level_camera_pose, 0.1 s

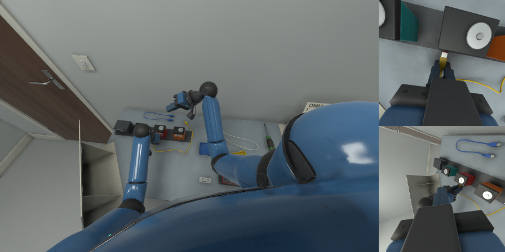R -101 516 447, -80 59 8, 58 75 32, 0. L -208 747 376, 2 97 24, 99 0 -10, 14. Base. Head -22 56. Camera 1580, 0 83 55, 100 0 0
R475629362420559508558575532000 L448687344502597524599500490014 B500500500 E500500

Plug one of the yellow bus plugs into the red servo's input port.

L448687345502597524599501489000
